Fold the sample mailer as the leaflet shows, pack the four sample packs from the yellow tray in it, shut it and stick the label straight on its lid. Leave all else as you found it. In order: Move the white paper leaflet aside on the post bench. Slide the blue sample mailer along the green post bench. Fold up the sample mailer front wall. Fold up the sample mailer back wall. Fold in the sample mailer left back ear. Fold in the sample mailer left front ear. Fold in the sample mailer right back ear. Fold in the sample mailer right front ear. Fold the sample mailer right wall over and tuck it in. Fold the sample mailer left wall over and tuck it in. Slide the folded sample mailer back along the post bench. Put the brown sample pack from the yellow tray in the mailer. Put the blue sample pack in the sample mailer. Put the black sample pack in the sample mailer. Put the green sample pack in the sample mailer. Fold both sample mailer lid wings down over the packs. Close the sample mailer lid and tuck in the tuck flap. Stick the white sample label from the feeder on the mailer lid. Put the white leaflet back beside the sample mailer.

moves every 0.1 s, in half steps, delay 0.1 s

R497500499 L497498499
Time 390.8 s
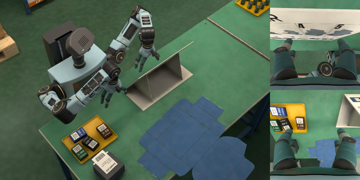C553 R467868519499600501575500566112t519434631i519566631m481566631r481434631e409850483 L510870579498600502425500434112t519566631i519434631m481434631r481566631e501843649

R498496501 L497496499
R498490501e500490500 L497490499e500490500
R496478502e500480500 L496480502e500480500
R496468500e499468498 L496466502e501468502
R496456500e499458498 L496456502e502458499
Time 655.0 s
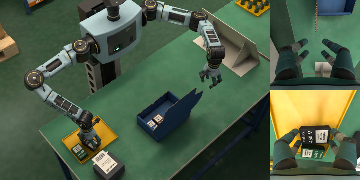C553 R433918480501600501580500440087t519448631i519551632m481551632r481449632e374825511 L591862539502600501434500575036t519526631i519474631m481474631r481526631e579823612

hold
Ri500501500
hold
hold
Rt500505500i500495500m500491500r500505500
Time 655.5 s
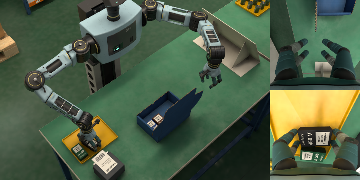C553 R433919480501600501580500440090t519447631i519553631m481553631r481447631e374825510 L591862539502600502434500575036t519526631i519474631m481474631r481526631e579823612

hold
Rt500506500m500496500r500505500
Rt499500500i500495500m500502500r500505500
Ri500499500r500501500
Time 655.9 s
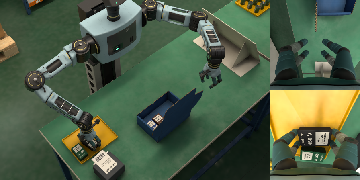C553 R433919480501600501580500440082t519451631i519550631m481550631r481451631e374825510 L591862538502600502434500575036t519526631i519474631m481474631r481526631e579823612

Rt500512500i500483500m500481500r500517500
Rt500525499i500465497m500464496r500534497
Rt500533496i500452490m500451490r500548490
Rt500531496i500454490m500454490r500546490
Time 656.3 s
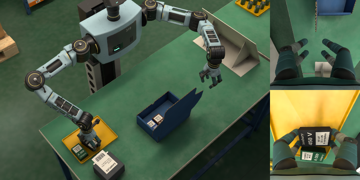C553 R433919480501600501580500440076t518454631i519547631m481547631r481454631e374825510 L591862538502600502434500575036t519526631i519474631m481474631r481526631e579823612

Rt500527497i500458492m500458492r500541492
R500496503t500523498i500464494m500463494r500535494
R501480504t500521499i500467496m500467496r500532496
R504460505t500519499i500469497m500469497r500530497
R515446508t500518499i500471497m500470497r500528497
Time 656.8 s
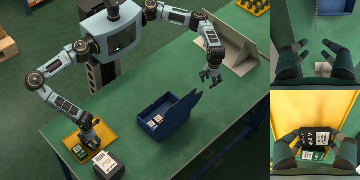C553 R433917480501600501580500440077t518454631i519547631m481547631r481454631e373824512 L591862538502600502434500575036t519526631i519474631m481474631r481526631e579823612

R532442512500502500500m500471497r500527497
R556440523t500517500i500472498
R579438530500504500500m500472498r500527498
R594436536
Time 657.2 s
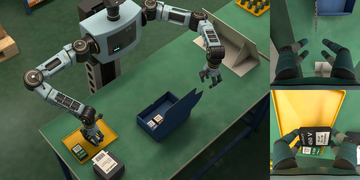C553 R441907483501600501579499439077t518454631i519547631m481547631r481454631e374824510 L591862539502600502434500575036t519526631i519474631m481474631r481526631e579823612

R599438539500504500500t500518499i500470497m500471497r500528497
R602446542500506500500t500520499i500468497m500469497r500530497
R606456546500506500500i500467496m500468496r500531496
R610464548500508500500i500468496e591496438
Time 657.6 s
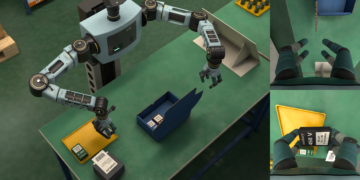C553 R458897489501600500577500437077t518454631i519547631m481547631r481454631e384824501 L591862539502600502434500575036t519526631i519474631m481474631r481526631e579823612

R613470548500508500500
R613474548502510499500e611492445
R613480548502508499500
R613482548500508497500
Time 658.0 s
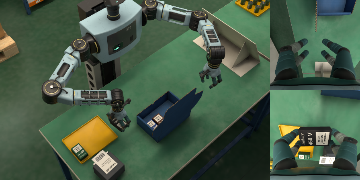C553 R477893497500600501574500433077t518454631i519547631m481547631r481454631e403824492 L591862539502600502434500575036t519526631i519474631m481474631r481526631e579823612

R613484548499508498500
R611490550
R611496550500506497500e624500491
R611498550500506497500i500469497m500469497r500530497
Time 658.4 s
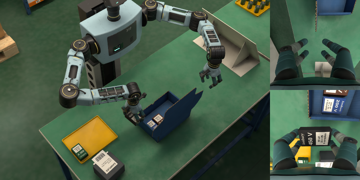C553 R497891506500600501571500430077t518454631i519547631m481547631r481454631e424824488 L591862539502600502434500575036t519526631i519474631m481474631r481526631e579823612

R613496548500506497500
R613496548500506497500
R614498547500506497500
R613502546500506497500
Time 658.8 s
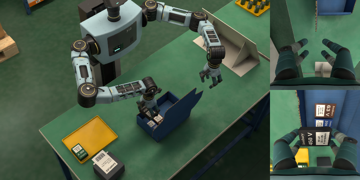C553 R516891514500600501568500427077t518454631i519547631m481547631r481454631e444825491 L592862539502600501434500575036t519526631i519474631m481474631r481526631e579824612

R611508544e610510545
R602522542
R589538537499502498500
R565556526
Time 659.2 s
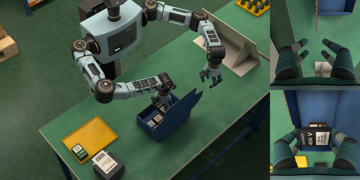C553 R534894521500600501567501426077t518454631i519547631m481547631r481454631e462827499 L592862539502600501434500575036t519526631i519474631m481474631r481526631e579823612

R543568516
R521576506499500496500
R507576502
R499556498
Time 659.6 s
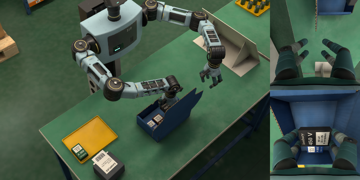C553 R540906523500600501566500425077t518454631i519547631m481547631r481454631e468834505 L592862539502600501434500575036t519526631i519474631m481474631r481526631e579823613

R497530500
hold
hold
R496500498
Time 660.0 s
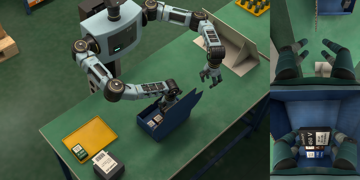C553 R540910524501600501567500425077t518454631i519547631m481547631r481454631e468836505 L592862539502600501434500575036t519526631i519474631m481474631r481526631e579823613

hold
hold
hold
R494500500
R493500498
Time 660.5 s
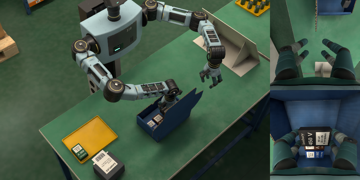C553 R540910523501600501567500425077t518454631i519547631m481547631r481454631e468836505 L592862539502600501434500575036t519526631i519474631m481474631r481526631e579823612

hold
hold
R497498500
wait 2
R496514501
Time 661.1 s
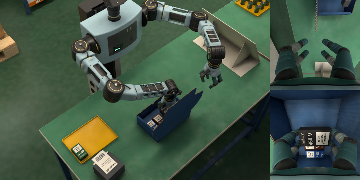C553 R540910523501600501567500425077t518454631i519547631m481547631r481454631e468836505 L592862539502600501434500575036t519526631i519474631m481474631r481526631e579823612

R496530501e507510508
R496540501
R497538500
R496524501
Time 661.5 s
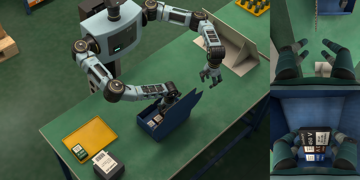C553 R540916523501600501567500425077t518454631i519547631m481547631r481454631e469838506 L592862539502600501434500575036t519526631i519474631m481474631r481526631e579823612

R497512500
hold
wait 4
R497498503
hold
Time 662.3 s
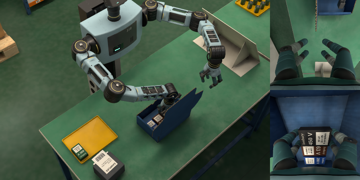C553 R540918523501600501567500425077t518454631i519547631m481547631r481454631e469839506 L592862539502600501434500575036t519526631i519474631m481474631r481526631e579823612

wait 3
R498500501
R498504501
R498506501
R496506501
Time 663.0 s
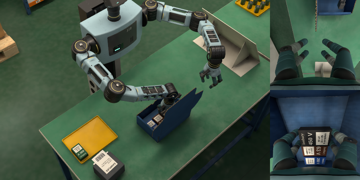C553 R540918523501600501567500425077t518454631i519547631m481547631r481454631e469839507 L592862539502600501434500575036t519526631i519474631m481474631r481526631e579823612

R496506501
R496506501
R498506501
R498504501
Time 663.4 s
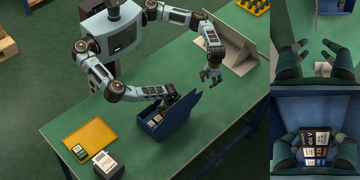C553 R540919523501600501567500425077t518454631i519547631m481547631r481454631e469840507 L592862539502600501434500575036t519526631i519474631m481474631r481526631e579823612

R497498500
hold
hold
hold
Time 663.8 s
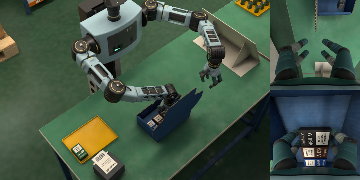C553 R540919523501600501567500425077t518454631i519547631m481547631r481454631e469840507 L592862539502600501434500575036t519526631i519474631m481474631r481526631e579823612

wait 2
R498498501t500519499i501471497m501470497r501528497
Rt500509500i500486500m500486500r500514500
R498496501t500499500i500501500m500501500r500499500
R497486503t500498500i500502500m500502500r500498500
R497474503t500496500i500504500m500504500r500496500
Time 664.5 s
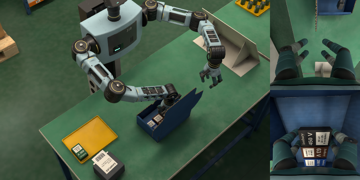C553 R540919523501600501567500425081t518452631i519549631m481549631r481452631e469840507 L592862539502600501434500575036t519526631i519474631m481474631r481526631e579823612

R497456503t500490500i500509500m500509500r500491500
R496440501t500490500i500509500m500510500r500491500
R490420498t500494500i500505500m500505500r500494500
R482408494t500499500
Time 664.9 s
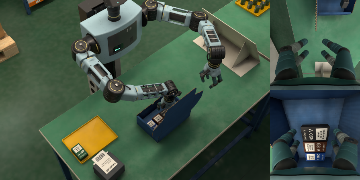C553 R539910524502600500567499425098t518442631i519557631m481558631r481444631e467836504 L592862539502600501434500575036t519526631i519474631m481474631r481526631e579823612

R457412481e460454463
R431426469
R407448459
R390466452
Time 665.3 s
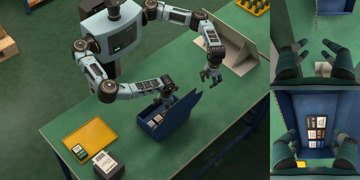C553 R530897519502600500567499425097t518443631i519557631m481557632r481444631e458829497 L592862539502600501434500575036t519526631i519474631m481474631r481526631e579823613

R382482448e389482453
R378494447
R377500445
R377502445
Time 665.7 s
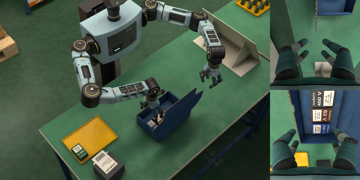C553 R511895510503600500567498425097t518443631i519557631m481557632r481444631e438826489 L592862539502600501434500575036t519526631i519474631m481474631r481526631e579823612

R378500444
R379500445e378490502
R379502445
R379502445
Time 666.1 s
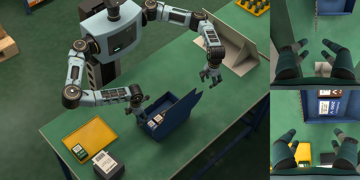C553 R491894500503600500567499425097t518443631i519557631m481557632r481444631e416825489 L591862539502600501434500575036t519526631i519474631m481474631r481526631e579823613

R378506444
R378508444
R378512444
R377516445
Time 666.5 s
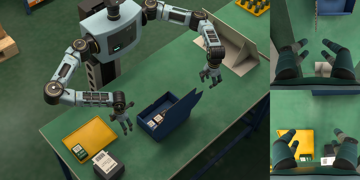C553 R471896491502600501567499425097t518443631i519557631m481557632r481444631e395824495 L591862539502600501434500575036t519526631i519474631m481474631r481526631e579823613

R378516447
R378516447
R381514447e426502561
R382512448
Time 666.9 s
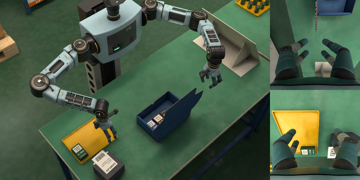C553 R450898481502600501567499425097t518443631i519557631m481557632r481444631e379823506 L591862539502600501434500575036t519526631i519474631m481474631r481526631e579823612

R382514448
R384516447e455502552
R392522450
R404528456
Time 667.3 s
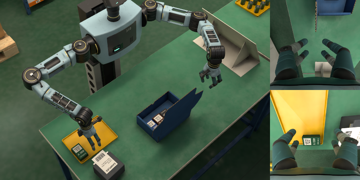C553 R430901472502600501567499425097t518443631i519557631m481557632r481444631e370824515 L591862539502600501434500575036t519526631i519474631m481474631r481526631e579824612

R425538467
R444544477
R466534487
hold
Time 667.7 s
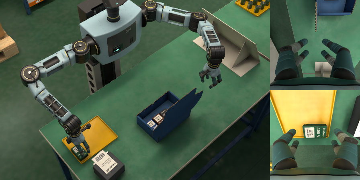C553 R420908467502600501567500425097t518443631i519557631m481557632r481444631e369824517 L591862538502600501434500575036t519526631i519474631m481474631r481526631e579824612

hold
hold
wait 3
R504498505
hold
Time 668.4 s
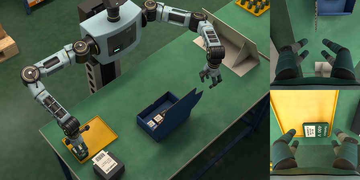C553 R419909466501600501567500425097t518443631i519557631m481557632r481444631e369824517 L591862538502600502434500575036t519526631i519474631m481474631r481526631e579824612

hold
hold
hold
R501512502t500504501i500496501m500496501r500504501
R503524503t500514502i500481502m500481502r500519502
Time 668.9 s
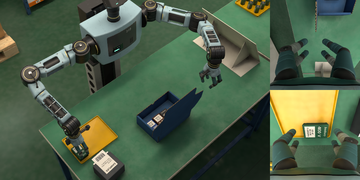C553 R419909467501600501567500425097t518443631i519557631m481557632r481444631e369824517 L591862538502600502434500575036t519526631i519474631m481474631r481526631e579824612

R503534503t500505501i500494501m500494501r500506501
R501536504t500514500i500478500m500478500r500522500
R501536504t500495499i500507498m500507498r500493498
R501534504
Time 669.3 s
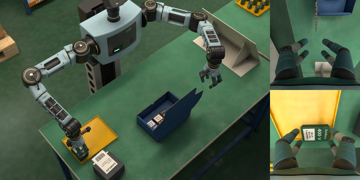C553 R420915467501600501566500425070t518455632i519542633m481542633r481459633e371824514 L591862538502600502434500575036t519526631i519474631m481474631r481526631e579824612

R501526504t500491499i500514498m500513498r500487498
Ri500513498m500513498r500490498
Ri500508499m500508499r500496499
Ri500502500r500499500
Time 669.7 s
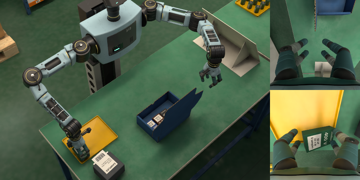C553 R420917467503600499566497425094t518447631i519558630m481558630r481447631e372825514 L591862539502600501434500575036t519526631i519474631m481474631r481526631e579824612

Ri500498501m500497501
Ri500496501m500496501
Ri500495501m500495501
Rm500496501
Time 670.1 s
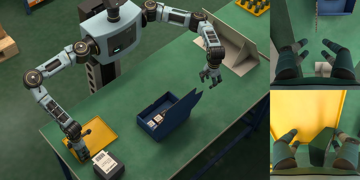C553 R420919467502600500566499425093t518447631i519556630m481556630r481446631e372825513 L591862539502600501434500575036t519526631i519474631m481474631r481526631e579824612

R500498503i500497501m500496501
Ri500497501
hold
Rm500497500
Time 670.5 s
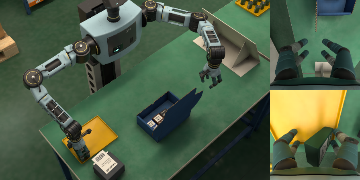C553 R420919467501600501567499425090t518447631i519553631m481553631r481447631e372825513 L591862538502600502434500575036t519526631i519474631m481474631r481526631e579824612

Rm500498500
R500498503i500499500
hold
hold
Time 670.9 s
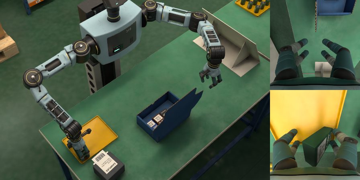C553 R420919467501600501567499425089t518447631i519552631m481552631r481447631e372825513 L591862539502600502434500575036t519526631i519474631m481474631r481526631e579824612

Rt500504500i500496500r500505500
Rm500501500
Rt500504500i500501500r500505500
Rt500504500r500505500
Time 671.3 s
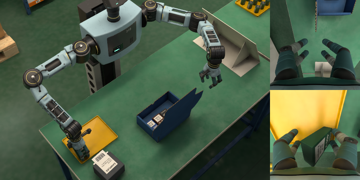C553 R420918467501600501567499425084t518450631i519550631m481552631r481450631e372825513 L591862538502600502434500575036t519526631i519474631m481474631r481526631e579824612

Rt500504500r500505500
Rt500505500
Rt500507500i500487501m500487501r500512500
Rt500518499i500468498m500468499r500529497
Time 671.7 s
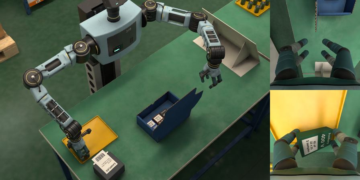C553 R420919467501600501567500425082t518454631i519553631m481553631r481454631e372825513 L591862538502600502434500575036t519526631i519474631m481474631r481526631e579824612

Rt500528496i500452492m500452492r500543490
Rt500524497i500457493m500457493r500538492
Rt500515498i500467493m500467493r500524495
Rt500508499i500486495m500484495r500508499
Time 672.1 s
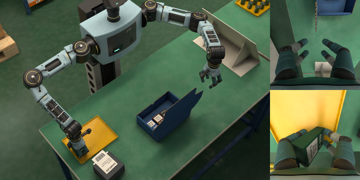C553 R420918467502600500567499425029t519478628i519524630m481525631r481483627e372825514 L591862539502600501434500575036t519526631i519474631m481474631r481526631e579824612

Rt500502500i500495498m500493497r500504500
Rt500498501i500501500m500499499r500500501
Rt500495502i500506502m500504501r500497502
Rt500494502i500507502m500506502r500495502
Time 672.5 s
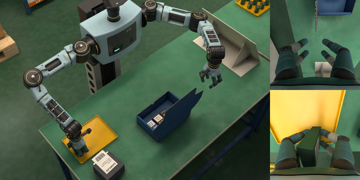C553 R420919467501600501567500425025t519479629i519520629m481522629r481483629e372825513 L591862538502600502434500575036t519526631i519474631m481474631r481526631e579824612

Rt500492502i500508502m500508502r500488502
Rt500482501i500518501m500518501r500478501
Rt500482501i500518501m500518501r500478501
Rt500486500i500515500m500514500
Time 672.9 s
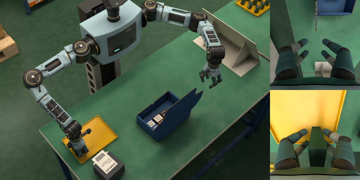C553 R420919467501600501567500425051t519466631i519533631m481533631r481468631e372825513 L591862539502600501434500575036t519526631i519474631m481474631r481526631e579824612

hold
Rr500496500
R501494502t500511500i500489500m500489500r500512500
R504484502r500512500
